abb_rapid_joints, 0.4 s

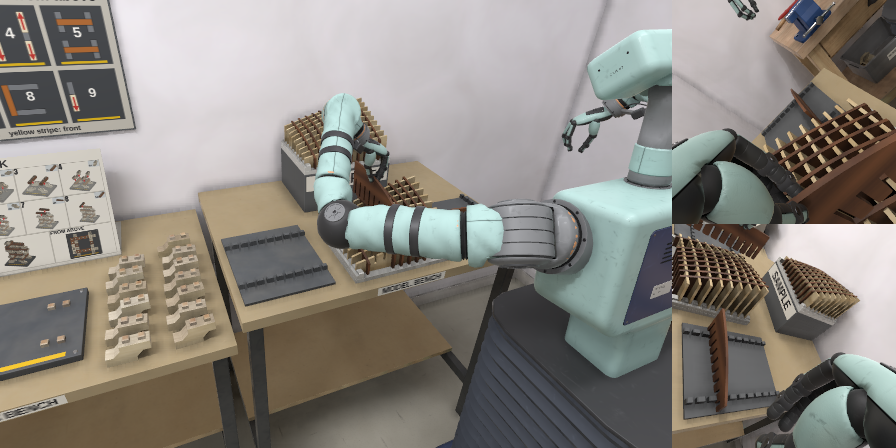R joints 27 97 10 124 134 -85 30, 394 -289 269, -1 0 -100, 77 64 0, 13, tips 13 26 105, 18 52 106, 3 52 106. L joints 61 60 -20 88 142 -114 -9, 515 253 206, 2 -3 -100, -10 99 -3, 2, tips 13 -32 104, 18 -46 105, 3 -47 105. Torso joints 230. Base. Camera -328 748 658, 77 -36 -52, -40 -92 4
T_ROB_R: MoveAbsJ [27.2,97.1,9.6,124.0,133.8,-84.6,29.7], vmax, fine, tool0;
T_ROB_R: g_MoveTo 13.0;
T_ROB_R: Set_thumb [12.8,26.5,104.7];
T_ROB_R: Set_index [17.7,52.2,105.9];
T_ROB_R: Set_middle [3.1,52.0,105.5];
T_ROB_L: MoveAbsJ [60.6,60.4,-20.1,88.0,141.9,-114.3,-8.8], vmax, fine, tool0;
T_ROB_L: g_MoveTo 1.7;
T_ROB_L: Set_thumb [12.6,-31.9,104.5];
T_ROB_L: Set_index [18.4,-45.6,105.2];
T_ROB_L: Set_middle [3.1,-46.9,105.1];
Set_torso [229.7];
Set_base [0.0,0.0,0.0];

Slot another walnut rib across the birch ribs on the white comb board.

T_ROB_R: MoveAbsJ [27.1,97.1,9.7,123.9,133.8,-84.7,29.7], vmax, fine, tool0;
T_ROB_R: g_MoveTo 13.4;
T_ROB_R: Set_thumb [12.8,26.6,104.7];
T_ROB_R: Set_middle [3.1,52.1,105.5];
T_ROB_L: MoveAbsJ [58.5,59.6,-18.4,86.7,143.0,-117.2,-12.0], vmax, fine, tool0;
T_ROB_L: g_MoveTo 0.0;
T_ROB_L: Set_thumb [14.6,-42.9,100.5];
T_ROB_L: Set_index [17.6,-38.9,102.5];
T_ROB_L: Set_middle [3.4,-43.1,103.4];
